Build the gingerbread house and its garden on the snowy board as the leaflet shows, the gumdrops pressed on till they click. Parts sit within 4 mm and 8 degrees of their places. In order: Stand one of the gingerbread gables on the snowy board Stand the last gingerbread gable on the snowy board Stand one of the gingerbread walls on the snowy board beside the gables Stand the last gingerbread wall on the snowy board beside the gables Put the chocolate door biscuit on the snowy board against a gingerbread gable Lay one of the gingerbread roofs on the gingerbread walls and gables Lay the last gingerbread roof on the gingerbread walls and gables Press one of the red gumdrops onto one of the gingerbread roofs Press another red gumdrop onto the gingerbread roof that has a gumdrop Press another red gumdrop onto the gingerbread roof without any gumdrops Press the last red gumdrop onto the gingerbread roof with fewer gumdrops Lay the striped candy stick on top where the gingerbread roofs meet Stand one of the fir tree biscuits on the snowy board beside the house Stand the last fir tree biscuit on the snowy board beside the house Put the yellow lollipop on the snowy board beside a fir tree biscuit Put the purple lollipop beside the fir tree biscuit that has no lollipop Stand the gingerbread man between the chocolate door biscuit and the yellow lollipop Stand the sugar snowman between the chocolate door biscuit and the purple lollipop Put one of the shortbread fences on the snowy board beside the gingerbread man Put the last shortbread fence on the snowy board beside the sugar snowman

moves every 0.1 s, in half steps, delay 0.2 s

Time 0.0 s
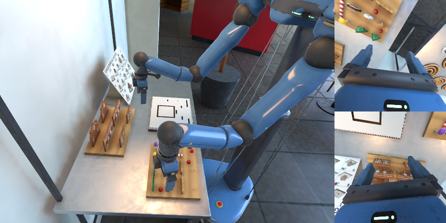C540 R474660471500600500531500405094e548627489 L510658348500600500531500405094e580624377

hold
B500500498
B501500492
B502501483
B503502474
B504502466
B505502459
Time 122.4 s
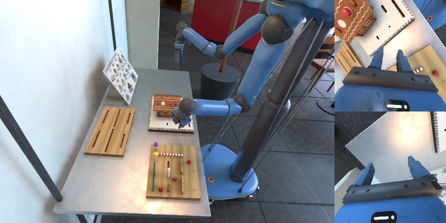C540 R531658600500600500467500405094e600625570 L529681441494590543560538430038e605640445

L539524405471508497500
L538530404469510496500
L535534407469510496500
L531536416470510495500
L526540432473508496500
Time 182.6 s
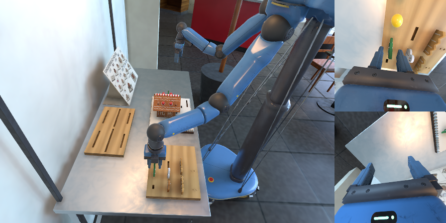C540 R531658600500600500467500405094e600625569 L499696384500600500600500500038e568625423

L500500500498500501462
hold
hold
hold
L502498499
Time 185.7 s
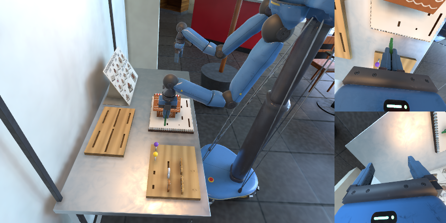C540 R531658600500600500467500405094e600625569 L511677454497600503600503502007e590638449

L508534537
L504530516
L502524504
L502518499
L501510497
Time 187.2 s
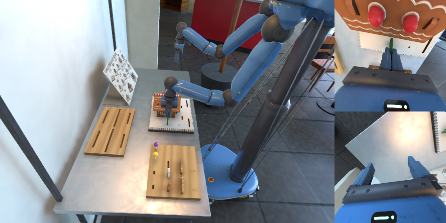C540 R531658600500600500467500405094e600625569 L514691469500600500600500500007e592638452

L500510500
L500510500
L500510500
L500506500
hold
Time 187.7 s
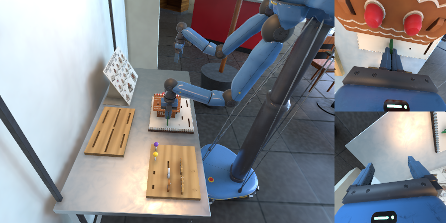C540 R531658600500600500467500405094e600625569 L514693469500600500600500500007e592638452

hold
L500500500500500500517
hold
hold
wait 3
L502494499
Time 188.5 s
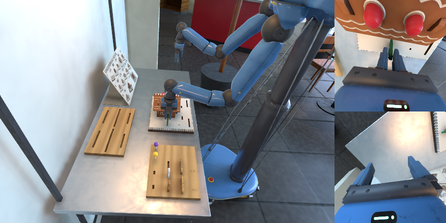C540 R531658600500600500467500405094e600625569 L514694469500600500600500500024e592638452

L502486499
L500474500
L500460500
L499452498
L498452492
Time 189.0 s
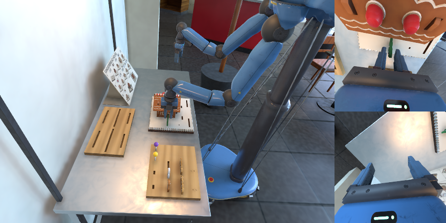C540 R531658600500600500467500405094e600625569 L514691469500600500600500500024e592638452

L496460475500500500520
L491474453
L485484431
L481492411
L478498401499498498500
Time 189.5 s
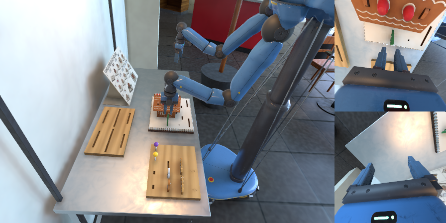C540 R531658600500600500467500405094e600625570 L513680463500600500600500500028e590638451

L477500399
L480502400499500498500
L480506400
L479510398
L480514400
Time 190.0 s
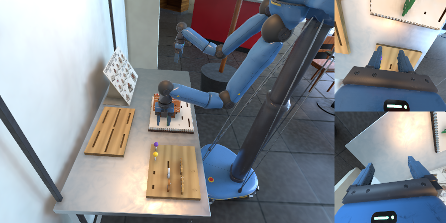C540 R531658600500600500467500405094e600625570 L507679436501600500600499500044e584636445

L480516405
L479520412499502503500
L483526428
L491532453499500503500
L494532476
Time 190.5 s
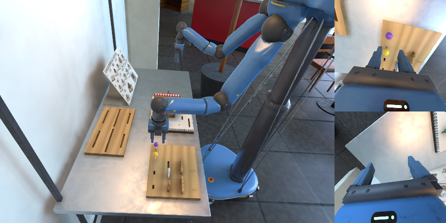C540 R531658600500600500467500405094e600625570 L501683410501600501600499500044e575632435

L498526492
L500514500
L501506502
hold
hold
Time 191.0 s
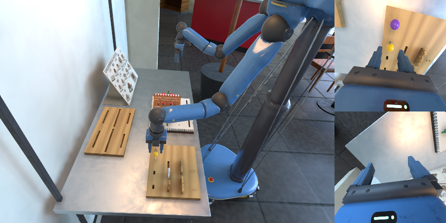C540 R531658600500600500467500405094e600625569 L499691403500600501600500500044e573631432

L500506500
L500512500498500501500
L500522500
L501532502
L500530500
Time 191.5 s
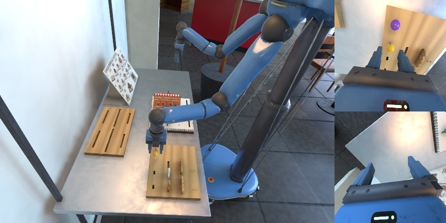C540 R531658600500600500467500405094e600625569 L499692403500600500600500500044e573631432

L500526500
L500520500
L500512500
L500506500
hold
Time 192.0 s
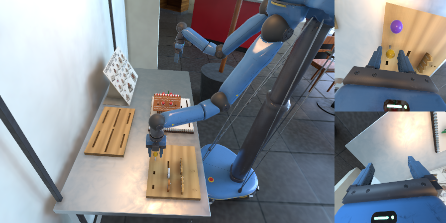C540 R531658600500600500467500405094e600625570 L499700403500600500600500500044e573630432

hold
L502498499500500500460
L502500499500500500460
L500500500500500500460
hold
L500498500500500500460
L501500502500500500473
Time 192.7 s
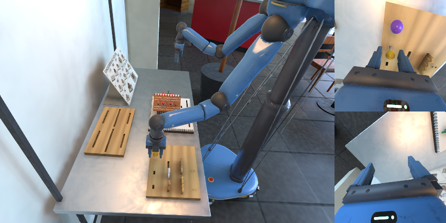C540 R531658600500600500467500405094e600625569 L499701403500600500600500500042e573630432

hold
hold
L502498499
L502492499
L500482500
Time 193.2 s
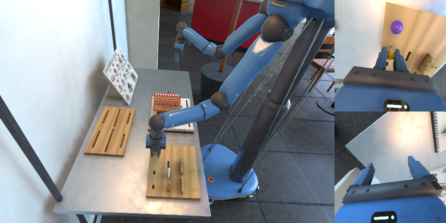C540 R531658600500600500467500405094e600625569 L499701403499600499600501500023e573630432

L500474500
L502468504
L509464513499500498500
L517464527500500496500
L528468549499498494500
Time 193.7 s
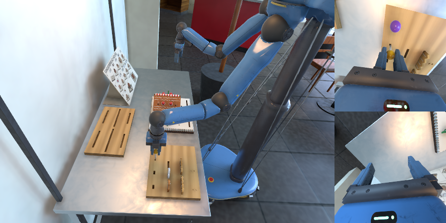C540 R531658600500600500467500405094e600625569 L499695403499600499600501500023e574631433

L537474566499498494500
L543480579499500494500
L545482587
L544486590504498498500
L543490588
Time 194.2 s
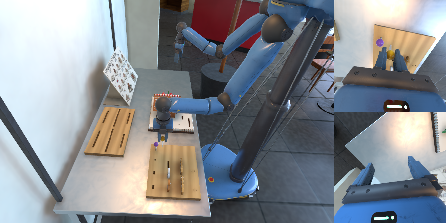C540 R531658600500600500467500405094e600625569 L509687420504600498600496500023e582635440

L543492588
L543494588
L543496588500500500500
L543498588499500503500
L543502586500502504500
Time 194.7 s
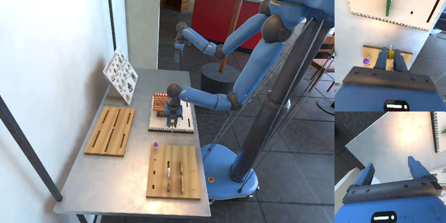C540 R531658600500600500467500405094e600625569 L521684445504600499600496501023e596639447

L540506581502502504500
L532514567502500504500
L523522549505500504500
L512528528
L504528512
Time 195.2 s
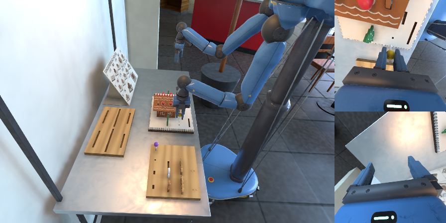C540 R531658600500600500467500405094e600625569 L532686466501600498600499501023e607640448

L500522504
L500516500
L500510500
hold
hold
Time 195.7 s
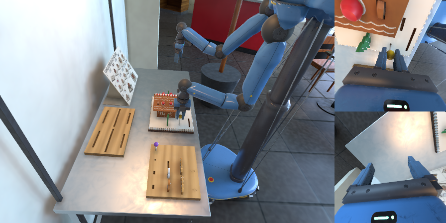C540 R531658600500600500467500405094e600625569 L533692468500600500600500501023e610640448

hold
L500502500
L500504500499502503500
L501508502
L503510501
L502510499
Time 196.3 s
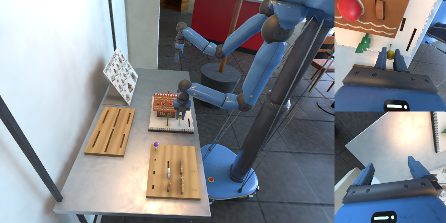C540 R531658600500600500467500405094e600625569 L533693468499600500600501500023e610640448

L500510500
L500510500
L500510500
L500510500
L500508500
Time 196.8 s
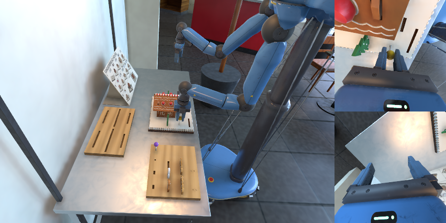C540 R531658600500600500467500405094e600625569 L533696468499600499600501500023e611640448

L500504500
hold
hold
L500500500500500500515
L500500500500500500505
hold
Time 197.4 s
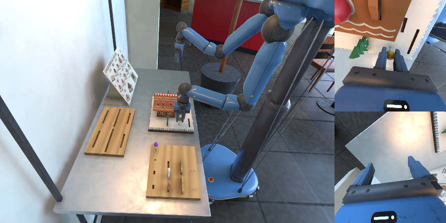C540 R531658600500600500467500405094e600625570 L533698468499600500600501500023e611640448

hold
L500496500
L502486499
L502472499500500500508
L502460499
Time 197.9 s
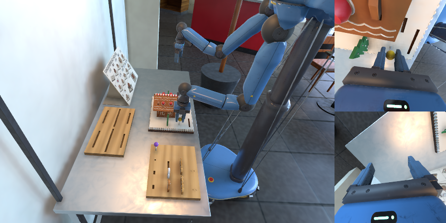C540 R531658600500600500467500405094e600625570 L533698468499600500600501500028e611640448

L495454496500500500516
L489456483
L477464465
L462474443499498498500
L451482428
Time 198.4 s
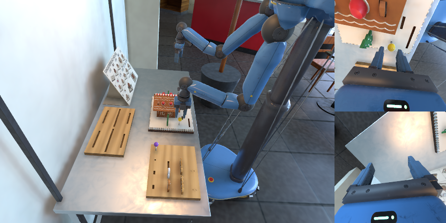C540 R531658600500600500467500405094e600625570 L532687467499600500600501500043e610640448

L445490420499500498500
L442494415
L442496415
L442498415500500500500
L442502415
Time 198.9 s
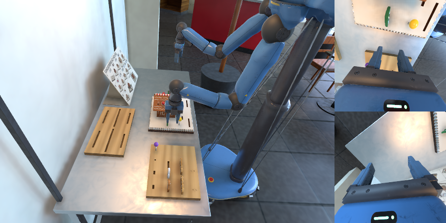C540 R531658600500600500467500405094e600625570 L518683447500600500600500500044e597639447

L446506418
L451510427
L461518442
L473530462501502502500
L488532481
